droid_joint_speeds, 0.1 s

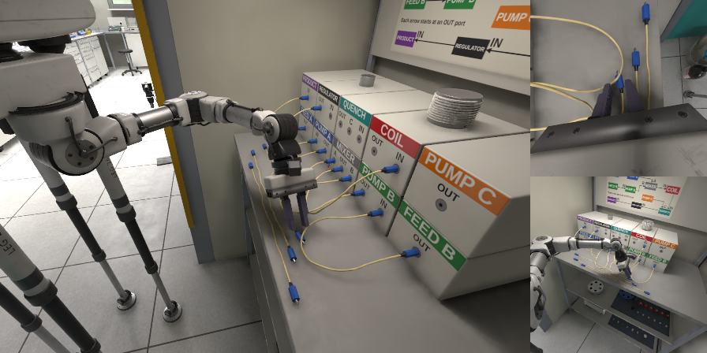R joints -75 88 85 110 -101 -65 20, 752 65 40, 32 -43 -85, -81 -59 0, 24. Torso joints 622. Base. Camera 787 -355 454, -22 80 -56, 97 26 0

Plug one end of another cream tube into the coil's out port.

[0.00, 0.00, 0.00, 0.00, 0.00, 0.00, 0.00, 0.78, 0.000, 0.000, 0.000, 0.00]
